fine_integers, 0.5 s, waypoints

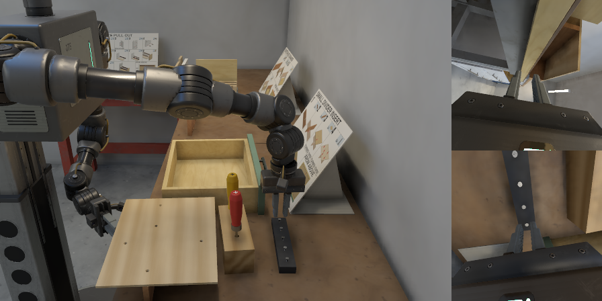R 666 -119 876, 0 0 -100, -100 -8 0, 16. L 198 -97 789, 67 -74 0, 0 0 100, 24. Base. Camera 530 -995 1469, -1 91 -42, 100 2 0
66592,-11946,87633,23058,-21297,35,1582,19761,-9675,78901,14979,5781,5780,2366,0,0,0

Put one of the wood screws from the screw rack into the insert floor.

66495,-11667,85564,23103,-21284,24,1582,19753,-9702,78902,14979,5775,5782,2366,0,-3,0
